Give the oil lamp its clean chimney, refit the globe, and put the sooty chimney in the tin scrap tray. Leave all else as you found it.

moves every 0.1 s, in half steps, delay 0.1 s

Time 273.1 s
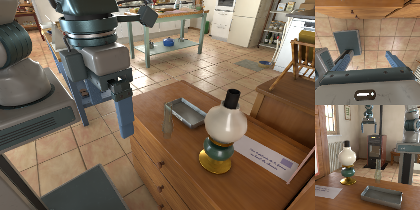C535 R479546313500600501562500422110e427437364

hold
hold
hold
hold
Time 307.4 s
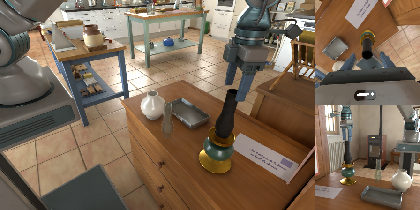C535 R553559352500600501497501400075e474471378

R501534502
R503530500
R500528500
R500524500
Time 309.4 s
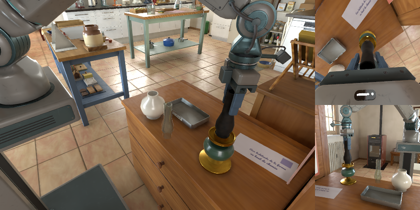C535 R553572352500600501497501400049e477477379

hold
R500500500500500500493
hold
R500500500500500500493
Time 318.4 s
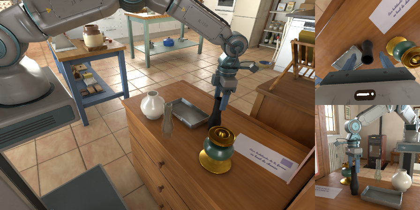C535 R563595393500600501497501400070e483499397

R488454497
R478456496
R460466496
R449478495
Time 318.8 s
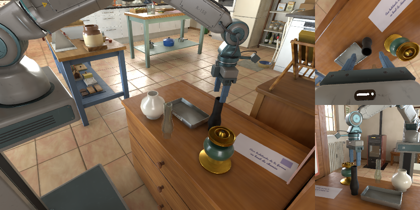C535 R560585392500600501497501400070e480491398

R440490492
R434496491
R433498492
R433500492
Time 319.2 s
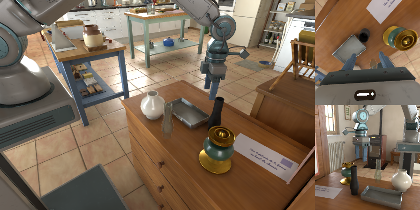C535 R549582391500600501497501400070e473479400

R434500491
R434500491
R434500491
R433500492
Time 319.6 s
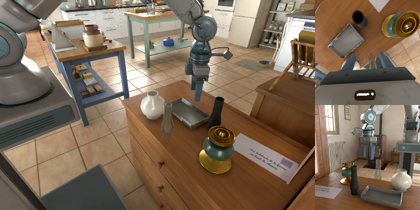C535 R535582389500600501497501400070e466469400

R434500491
R435500492
R440506492
R444512491
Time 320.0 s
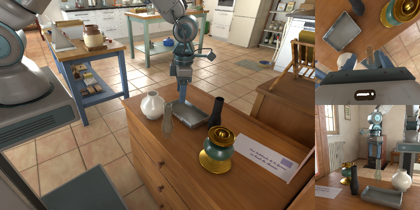C535 R521582387500600501497501400070e460461399

R457526492e494496502
R469538495
R483546497
R493546497
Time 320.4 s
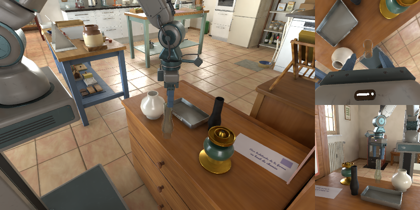C535 R512587386500600501497501400070e458460399

R498544497
R498542501
R500536500
R501530502
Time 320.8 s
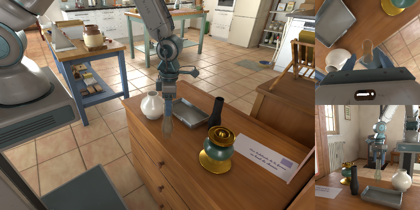C535 R511597386500600501497501400070e464465399

R500524500
R500520500
R500514500
R500510500
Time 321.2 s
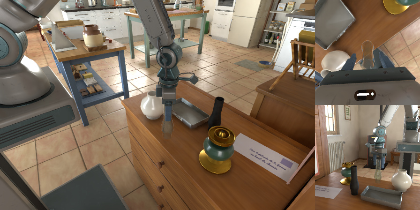C535 R511602386500600501497501400070e467468398

hold
hold
hold
R500500500500500500493
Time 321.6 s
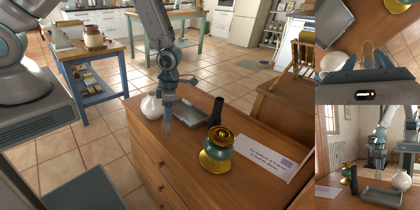C535 R511604386500600501497501400070e467469398

hold
R500500500500500500493
hold
R500500500500500500493
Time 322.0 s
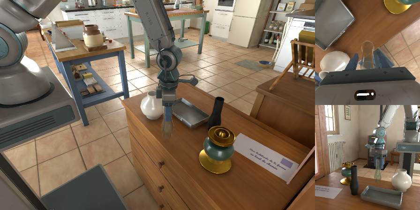C535 R511604386500600501497501400055e468469398

hold
R500500500500500500493
hold
R500500500500500500493
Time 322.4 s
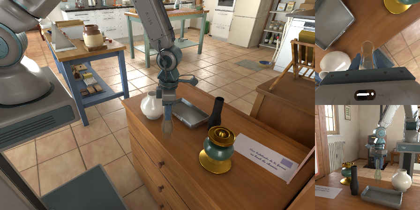C535 R511604386500600501497501400041e468469398

hold
R500500500500500500493
hold
hold
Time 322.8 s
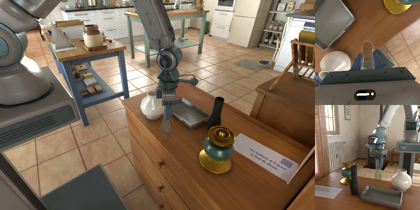C535 R511604386500600501497501400033e468469398

hold
R500500500500500500493
R500500500500500500504
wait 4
R500496500
R500492500
R500486500
R500482500
R500476500
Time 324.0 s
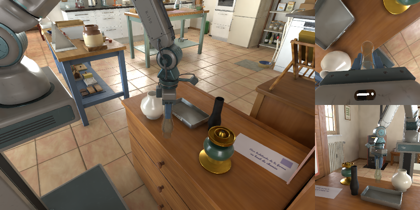C535 R511602386500600501497501400033e467468398

R500470500
R500464500
R499460498
R500454500
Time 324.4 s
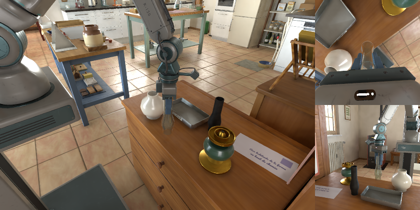C535 R511596386500600501497501400033e463465398

R500452500
R500446500
R498444501
R500440500
